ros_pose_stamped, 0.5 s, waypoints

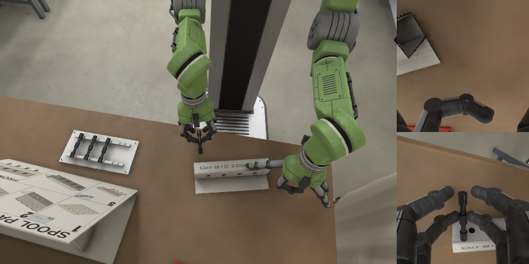R 414 -148 54, 15 8 -99, -14 99 6, 20, tips 19 -18 147, 18 18 147, -18 11 145, -18 -11 145. L 553 98 36, 16 -8 -98, 24 97 -4, 126, tips 18 99 131, 18 -111 120, -18 22 97, -18 103 128. Base. Camera 730 -121 692, -45 -4 -89, -7 100 -1
right_pose: {position: {x: 0.4140, y: -0.1484, z: 0.0540}, orientation: {x: -0.068, y: 0.994, z: 0.037, w: 0.077}}
right_gripper: {position: 0.0200}
right_thumb: {thumb_x: 0.0185, thumb_y: -0.0180, thumb_z: 0.1467}
right_index: {index_x: 0.0184, index_y: 0.0180, index_z: 0.1467}
right_middle: {middle_x: -0.0184, middle_y: 0.0111, middle_z: 0.1452}
right_ring: {ring_x: -0.0184, ring_y: -0.0112, ring_z: 0.1453}
left_pose: {position: {x: 0.5531, y: 0.0977, z: 0.0361}, orientation: {x: 0.121, y: 0.989, z: -0.033, w: 0.085}}
left_gripper: {position: 0.1261}
left_thumb: {thumb_x: 0.0184, thumb_y: 0.0987, thumb_z: 0.1308}
left_index: {index_x: 0.0184, index_y: -0.1113, index_z: 0.1200}
left_middle: {middle_x: -0.0184, middle_y: 0.0217, middle_z: 0.0974}
left_ring: {ring_x: -0.0184, ring_y: 0.1035, ring_z: 0.1279}
base: {forward: 0.0000, left: 0.0000, turn_left: 0.000}

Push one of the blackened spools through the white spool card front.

right_pose: {position: {x: 0.3924, y: -0.0314, z: 0.0373}, orientation: {x: -0.065, y: 0.992, z: 0.109, w: 0.011}}
right_gripper: {position: 0.0201}
right_thumb: {thumb_x: 0.0185, thumb_y: -0.0179, thumb_z: 0.1467}
right_index: {index_x: 0.0184, index_y: 0.0183, index_z: 0.1468}
right_middle: {middle_x: -0.0184, middle_y: -0.0055, middle_z: 0.1375}
right_ring: {ring_x: -0.0184, ring_y: 0.0054, ring_z: 0.1375}
left_pose: {position: {x: 0.5512, y: 0.0996, z: 0.0285}, orientation: {x: 0.126, y: 0.988, z: -0.011, w: 0.088}}
left_thumb: {thumb_x: 0.0184, thumb_y: 0.0986, thumb_z: 0.1308}
left_index: {index_x: 0.0184, index_y: -0.0960, index_z: 0.1352}
left_middle: {middle_x: -0.0184, middle_y: 0.0215, middle_z: 0.0970}
base: {forward: 0.0000, left: -0.0001, turn_left: 0.000}
